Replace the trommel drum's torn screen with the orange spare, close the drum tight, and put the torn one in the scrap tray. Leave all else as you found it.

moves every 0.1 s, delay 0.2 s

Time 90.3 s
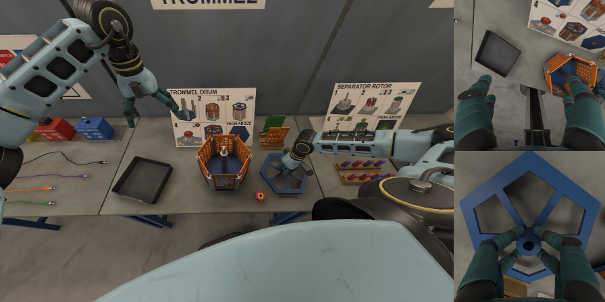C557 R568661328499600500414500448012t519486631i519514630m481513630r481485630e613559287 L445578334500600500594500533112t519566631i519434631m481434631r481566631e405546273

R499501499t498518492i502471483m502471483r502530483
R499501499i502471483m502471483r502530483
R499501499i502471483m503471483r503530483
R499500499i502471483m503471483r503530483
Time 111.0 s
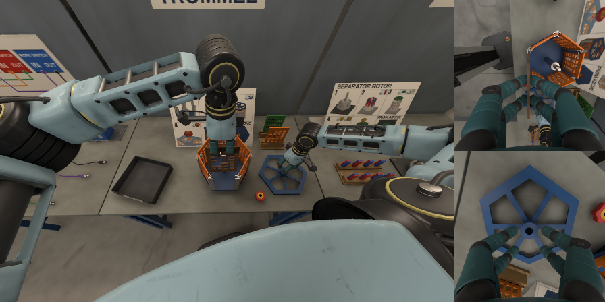C557 R568653329499600500414500448036t519474631i519526631m481526631r481474631e614556284 L496585308500600500498500600000t519506631i519492631m481492630r481506630e425544282

L482500499500501500500
L472500499500502500500
L466500499500503500500e473499491
L462500499500503500500e468493487
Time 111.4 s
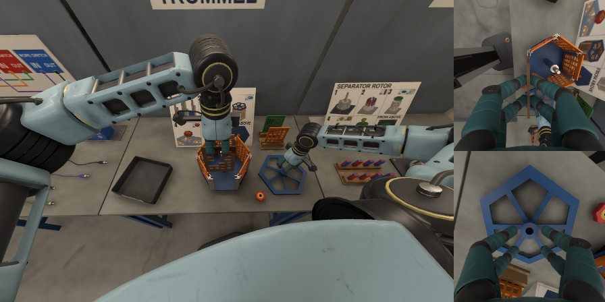C557 R568653329499600500414500448036t519474631i519526631m481526631r481474631e614556284 L492585308500600500499500600000t519506631i519492631m481492630r481506630e423544281

L460500499
L459500499500502500500
L460499499500503500500
L459500499500503500500
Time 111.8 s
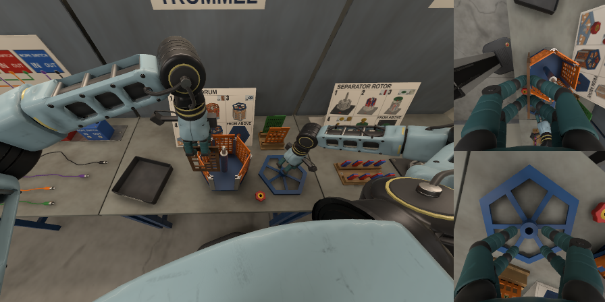C557 R568653329499600500414500448036t519474631i519526631m481526631r481474631e615556285 L480586308500600501502499600000t519506631i519492631m481492630r481506630e412543277

L459502499500503501500
L459505500500503501500
L461507502499503501500
L463510505499503500500
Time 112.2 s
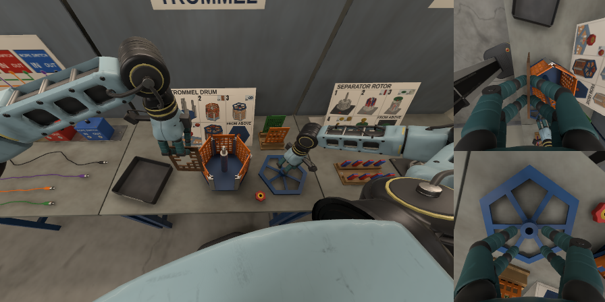C557 R568653329499600500414500448036t519474631i519526631m481526631r481474631e615556285 L466586308500600501505499600000t519506631i519492631m481492630r481506630e402544271

L465512507500503500500
L466514507500504500500
L465516506
L464516506500503501500
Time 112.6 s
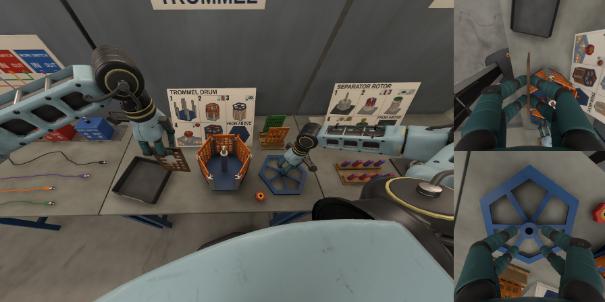C557 R568653329499600500414500448036t519474631i519526631m481526631r481474631e615556285 L453590311501600500509500600000t519506631i519492631m481492630r481506630e394547265

L464515507501503501500
L464515507501504501500
L464515507500504500500
L463516506500504500500
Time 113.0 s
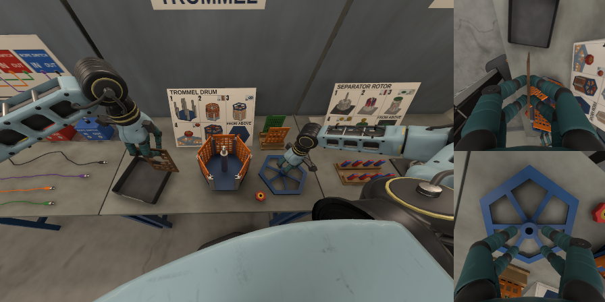C557 R568653329499600500414500448036t519474631i519526631m481526631r481474631e615556285 L441596313500600500513500599000t519506631i519492631m481492630r481506630e389549259

L463516506500503500500
L463516506501503501500
L464516506501503501500
L464517505500503500500
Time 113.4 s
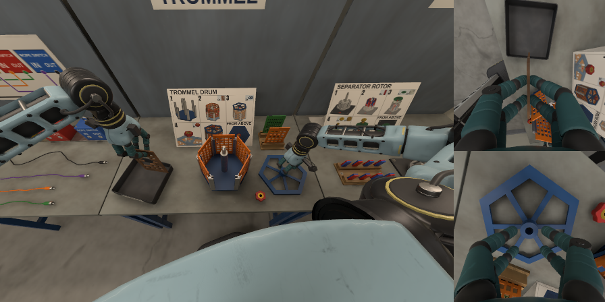C557 R568653329499600500414500448036t519474631i519526631m481526631r481474631e615556285 L428601316501600500518500598000t519506631i519492631m481492630r481506630e385552254

L463517505500504500500
L464517505
L466515505501503501500
L471512505501503501500
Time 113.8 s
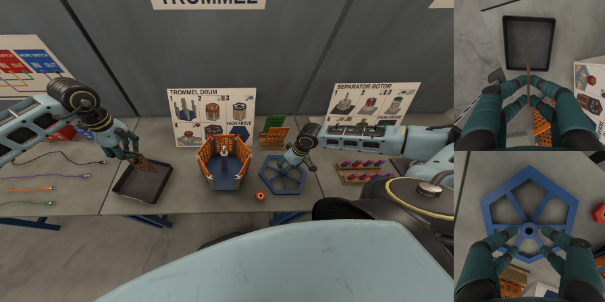C557 R568653329499600500414500448036t519474631i519526631m481526631r481474631e615556285 L415608319501600500522500598000t519506631i519492631m481492630r481506630e383554250

L476509504
L484505502
L492502500
hold
